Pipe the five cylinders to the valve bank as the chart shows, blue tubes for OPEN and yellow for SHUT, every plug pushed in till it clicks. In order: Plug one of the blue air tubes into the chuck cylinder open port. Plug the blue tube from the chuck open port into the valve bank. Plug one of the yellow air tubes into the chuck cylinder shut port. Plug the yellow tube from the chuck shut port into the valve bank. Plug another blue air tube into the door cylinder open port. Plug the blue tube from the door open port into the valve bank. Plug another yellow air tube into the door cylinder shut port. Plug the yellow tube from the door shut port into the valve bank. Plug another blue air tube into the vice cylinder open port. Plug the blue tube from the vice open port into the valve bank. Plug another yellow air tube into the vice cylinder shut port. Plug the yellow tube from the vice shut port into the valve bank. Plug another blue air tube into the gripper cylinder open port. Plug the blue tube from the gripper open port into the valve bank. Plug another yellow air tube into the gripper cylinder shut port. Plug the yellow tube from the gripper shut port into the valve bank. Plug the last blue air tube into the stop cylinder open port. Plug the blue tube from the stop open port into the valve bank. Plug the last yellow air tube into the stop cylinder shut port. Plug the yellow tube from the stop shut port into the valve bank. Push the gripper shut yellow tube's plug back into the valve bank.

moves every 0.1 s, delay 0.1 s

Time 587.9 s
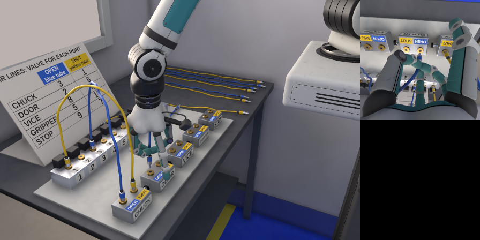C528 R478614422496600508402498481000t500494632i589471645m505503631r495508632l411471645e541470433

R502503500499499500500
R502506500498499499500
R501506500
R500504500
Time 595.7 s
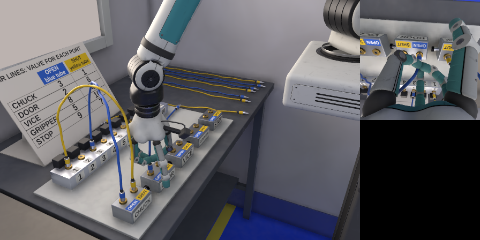C528 R478620422498600506402499481000t500494632i589471645m506503631r495508632l411471645e537474432

R501496501t500489499i519494489m505511501r495506499l483495490
R502494501t500487500i516495489m507514502r492510501l484495489
R503489504498500501500t500485502i512496490r492510501l488496491
R505486508495500501500t500492502i508497493m504507502r496506502l491497493
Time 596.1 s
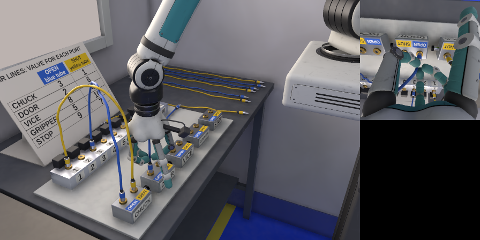C528 R478619422498600506402499481014t500485631i605466636m509511631r491512631l397467637e538473433

R507481516491499502500t500497501l495498496
R510478525488499503500l497499497
R516474534489501503500t500501500
R520472539492503502500r500499500
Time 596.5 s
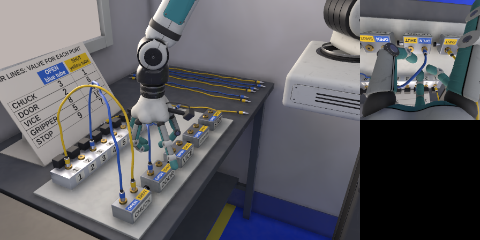C528 R480611428495600494402493480029t500477633i614463628m513518633r487518633l388464630e543466441

R522472543498508499500
R522475545503515497500
R517483544505525496500
R512492542506534495500
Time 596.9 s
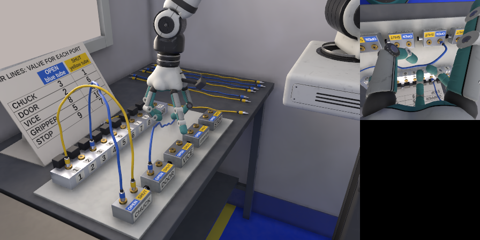C528 R489599447493599490401492494028t500478633i613463629m513518633r487518633l388463629e555456451

R507500540504540495500
R504506538502544497500
R503508537501545499500
R504508536501544499500
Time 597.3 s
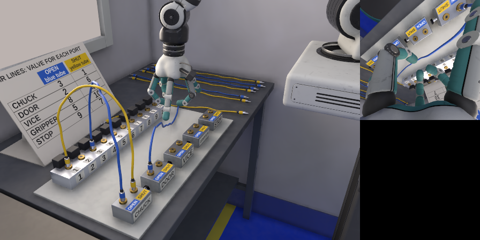C528 R492599465496600498413498550028t500478633i613463629m513518633r487518633l387463629e557456457

R504508536501544499500
R504509536500545499500
R503509537500545500500
R504508537500544500500
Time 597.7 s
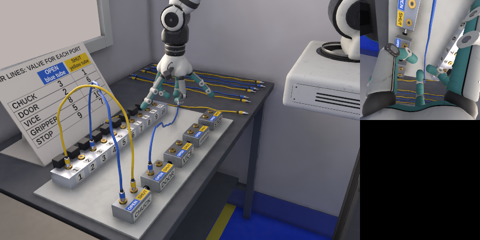C528 R493603481497600500465499594028t500478633i613463629m513518633r487518633l387463629e554459464

R503507536500544499500
R504508536500544499500
R504508536500544500500
R504508536500544500500
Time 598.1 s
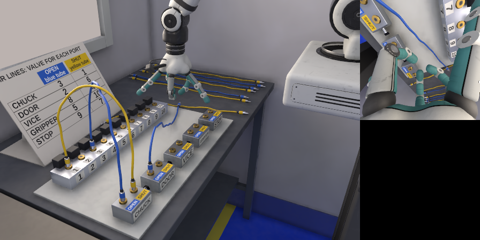C528 R494607497499600501533499595028t500478633i613463629m513518633r487518633l387463629e551463472

R504508536500545500500
R503508537500545500500
R503509536500544500500
R504509536500544500500
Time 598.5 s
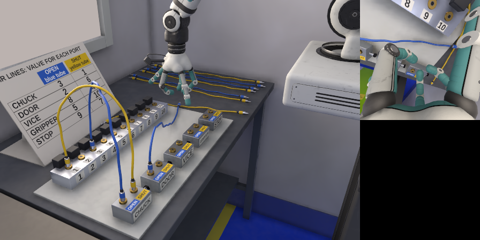C528 R495611514500600501585500552028t500478633i613463629m513518633r487518633l387463629e549468481

R504508536500544500500
R504509535500542500500
R503513533500535501500
R503519531500527501500
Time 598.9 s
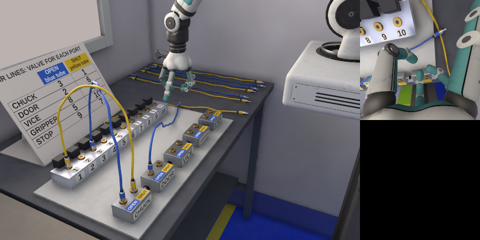C528 R496615530501600500599499488028t500478633i613463629m513518633r487518633l387463629e548475490

R503525528501515500500
R503528523501506500500
R502518513
R501506504
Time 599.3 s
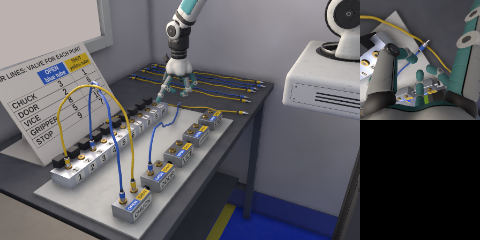C528 R497626542500600499592499461028t500478633i613463629m513518633r487518633l387463629e546485499

hold
hold
hold
hold
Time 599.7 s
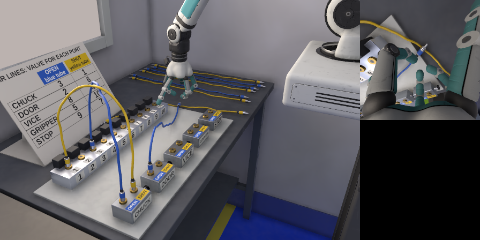C528 R497628543500600500592500461028t500478633i613463629m513518633r487518633l387463629e546487500

R500499499
hold
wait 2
R499505493500485500500
R498512487500472500500
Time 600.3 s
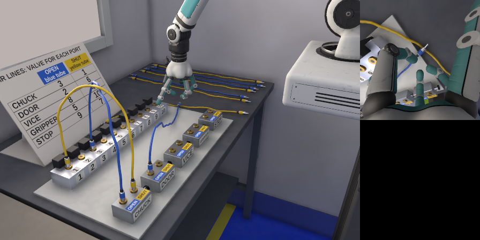C528 R496628543500600500592500461028t500478633i613463629m513518633r487518633l387463629e546487500

R499518489500479500500
R500522495500490500500
R501519499
R501513500
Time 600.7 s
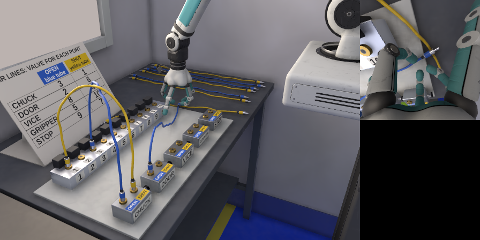C528 R495636539500600500600500490028t500478633i613463629m513518633r487518633l387463629e543491500

R501509500
R501507500
R501503500
hold
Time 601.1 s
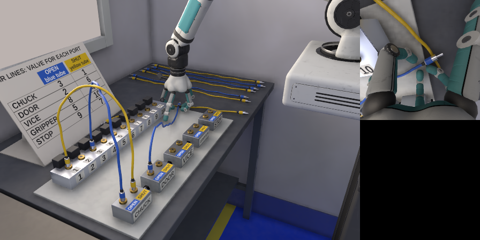C528 R495641539500600500600500491027t500478632i613463629m513518633r487517633l387463629e541495501

hold
Rt500503500m498497500r502497500
Rt500505500m497496500r503496500
hold
Rt500504500m497496500r503496500
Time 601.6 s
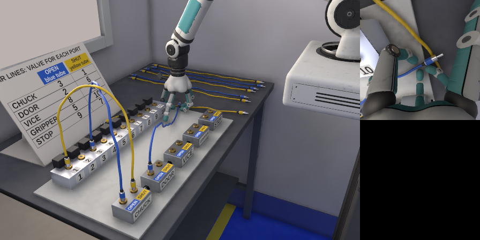C528 R495641539500600500600500491022t500481632i613463629m511516632r489515632l387463629e541495501

Rt500504500m497496500
R501501499t500504501r503497501
Rt500504501m498496501r503497501
Rt500504501m498497501r502497501
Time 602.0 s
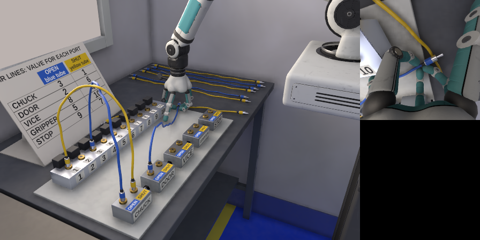C528 R495641539500600500600500491011t500487632i613463629m508511632r492511632l387463629e541495501

Rt500505500m497496500r503496500
Rt500505500m497496500r503496500
Rt500501500m496495500r503495500
Rt500503498i499501501m498498498r502497498l500500501
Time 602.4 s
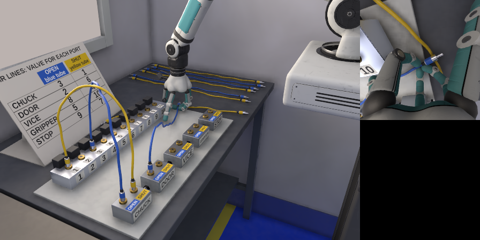C528 R495640539500600500600500491005t500490633i613463629m507509634r493509634l387463629e541495501

Rt500507495i497501503m495495495r505494495l502501502
Rt500511491i494502505m494493492r507492492l506502505
R502499499t500512491i494502505m493492492r507492492l506502505
R502491499i494502505l506502505
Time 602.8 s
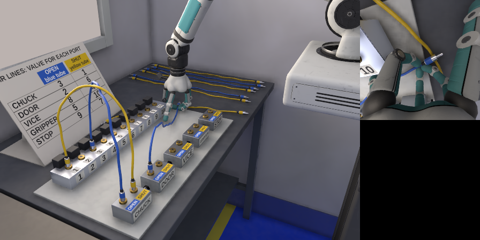C528 R495640539500600500600500491004t500491633i611464631m507507633r493508633l390464631e541495501

R501481500t500510493i494502505m494493494r506493494l506502505
R501472500t500507496i494502505m496495496r505495496l506502505
R501467499500499500500t500506496i494502504m496496496r504496496l506502504
R499464497500498500500i495502504l506502504
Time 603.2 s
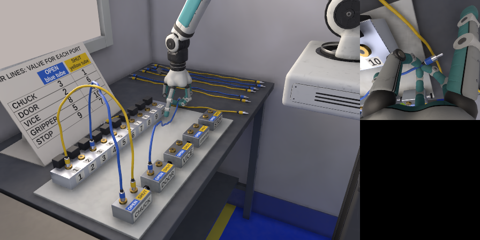C528 R495633539500600500600500491004t500491634i603466638m507508634r493508634l397467637e543490499

R495465490500494500500l507502504
R489470480500489500500i497501502l507502504
R481477469500482500500i500500499l507502504
R475483460499476500500l506502503
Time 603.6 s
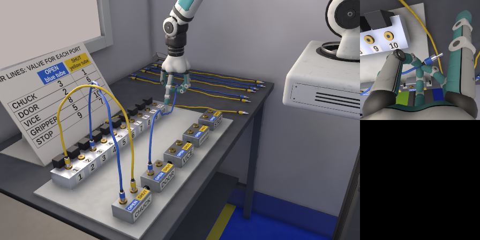C528 R493619534500600500600500500004t500491634i598468641m507508634r493509634l405469642e546479493

R472486454499473500500t500506495r504495495
R470487452500472500500t500507494m495494494r505494494
R470488452500471500500t500508494r506493494
R470488452499471500500t500509493m494493493r506492493
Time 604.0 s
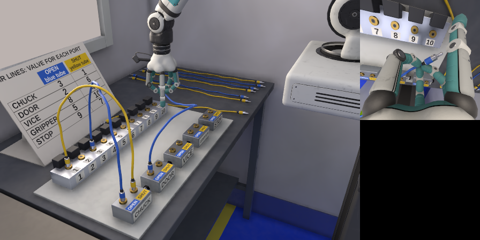C528 R480612515500600500592500539004t500491633i595469643m506508634r493508634l410471645e542475482

R471490453498473500500t500510492m494492493
R472496453497475498500t500511491m493492492r507491492
R471504455496479496500
R471512456494483493500
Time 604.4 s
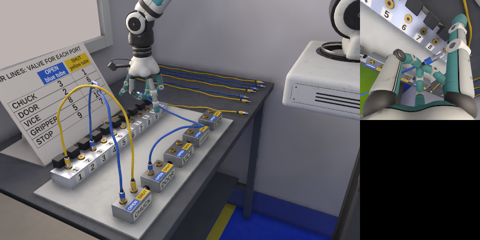C528 R467609493502600499568500574004t500492633i595469643m506508633r493508634l410471645e537477471

R472518457493486491500
R473523457492489490500
R480519468494492491500
R491509485497496496500
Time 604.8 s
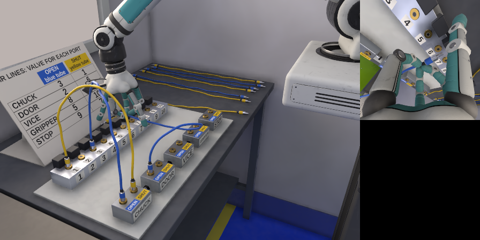C528 R454617473517598491549500587004t500492633i595469643m506508633r493508634l410471645e524494464

hold
hold
hold
hold
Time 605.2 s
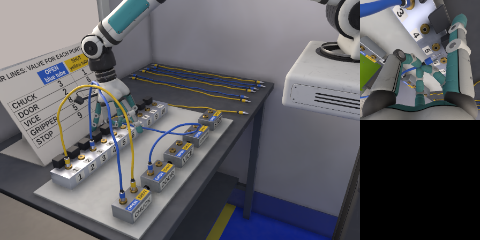C528 R452619469521597489546500589004t500492633i595469643m506508633r493508634l410471645e522499462

hold
hold
hold
R502498501
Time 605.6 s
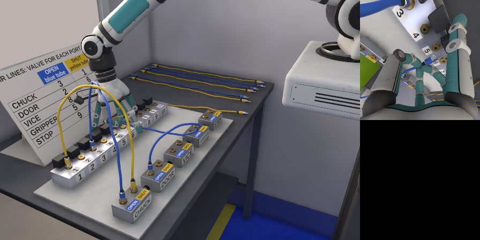C528 R452619469521597489546500589004t500492633i595469643m506508633r493508634l410471645e522500462

hold
R502499501
hold
hold
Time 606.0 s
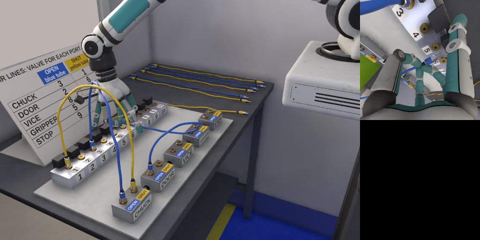C528 R452619470521597489546500589004t500492633i595469643m506508633r493508634l410471645e522499463

R502508501499503499500t500510492m494492493
R502516501498505499500t500509493r506492493
R502516501t500508493m495493494r506493493
R501509500t500508494r506493494
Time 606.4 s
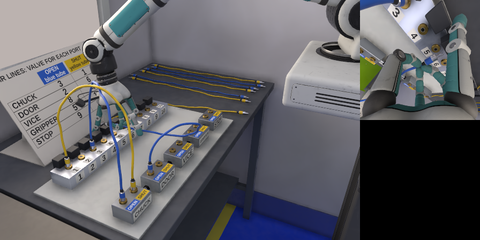C528 R452623470521597487549501587004t500492633i595469643m506508633r493508634l410471645e521503464

R499505499m495494495
R496501499t500507494r505494494
R495499500
R496498502
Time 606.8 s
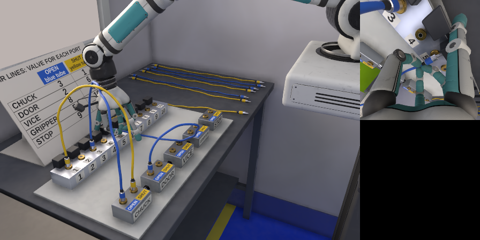C528 R451626469521597487550501587004t500491633i595469643m506508634r493508634l410471645e520506463

R497496503t500507495r505494495
R497494503501500502500
R496491503502500504500
R496489503503499505500m496494495
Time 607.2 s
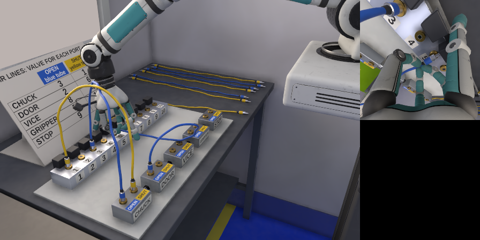C528 R450625470521597487550501587004t500491634i595469643m506508634r493508634l410471645e520506463

R495488504503499505500
R493487505503499505500
R492488506503499506500
R491489506504499507500
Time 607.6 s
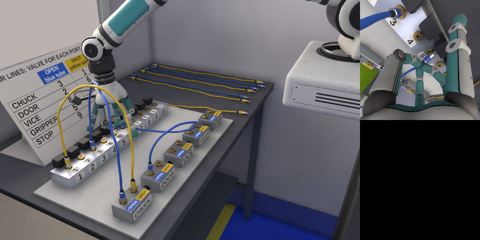C528 R448621471515599491549500587004t500492633i595469643m506508634r493508634l410471645e521501463

R490491507504499507500
R489492507503499506500
R490495507503499506500
R490496507503499506500
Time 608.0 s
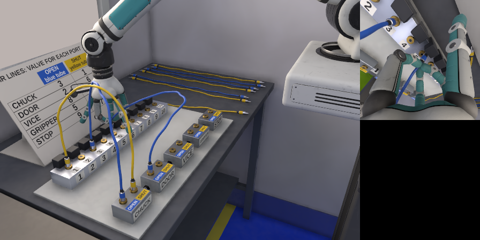C528 R443618474505600496547501588001t500492633i595469643m505506632r494508634l410471645e523497462

hold
R499499502501500502500
R501499501501500501500
hold
